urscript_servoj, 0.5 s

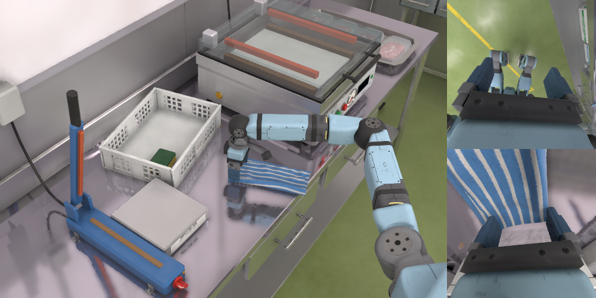R joints 65 103 -69 87 97 -86 -168, 367 -814 878, 1 3 -100, 45 89 3, 84. L joints 89 9 -64 86 87 -115 76, 575 -14 1031, 0 0 -100, 0 -100 0, 94. Torso joints 120. Camera 609 420 2071, -12 -74 -66, -99 15 1
servoj([1.1335, 1.7972, -1.2127, 1.5259, 1.6993, -1.5030, -2.9391]) # right
rq_move(27) # right
servoj([1.5472, 0.1568, -1.1256, 1.5003, 1.5122, -2.0097, 1.3251]) # left
rq_move(0) # left
set_torso([0.120])

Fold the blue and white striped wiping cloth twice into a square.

servoj([1.1304, 1.8019, -1.2308, 1.5192, 1.7175, -1.4716, -2.9457]) # right
